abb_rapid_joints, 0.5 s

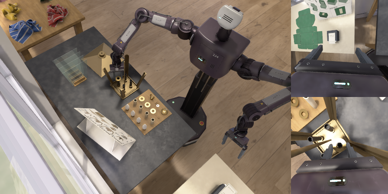R joints 80 79 -126 75 -33 21 -136, 400 -528 120, 19 23 -96, 76 -64 0, 43. L joints -3 119 -6 126 -54 -8 110, 450 423 398, 41 22 -88, -27 -90 -35, 110. Torso joints 945. Base. Camera 1126 221 1725, -40 -26 -88, -64 77 7
T_ROB_R: MoveAbsJ [80.2,78.8,-126.4,75.2,-32.6,21.5,-135.9], vmax, fine, tool0;
T_ROB_R: g_MoveTo 42.7;
T_ROB_L: MoveAbsJ [-2.8,119.4,-5.9,125.7,-54.4,-7.5,110.1], vmax, fine, tool0;
T_ROB_L: g_MoveTo 110.0;
Set_torso [945.0];
Set_base [0.0,0.0,0.0];

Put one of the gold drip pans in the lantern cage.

T_ROB_R: MoveAbsJ [77.8,77.1,-126.5,73.5,-29.9,22.2,-134.8], vmax, fine, tool0;
T_ROB_R: g_MoveTo 33.3;
Set_base [0.0,-0.1,0.0];
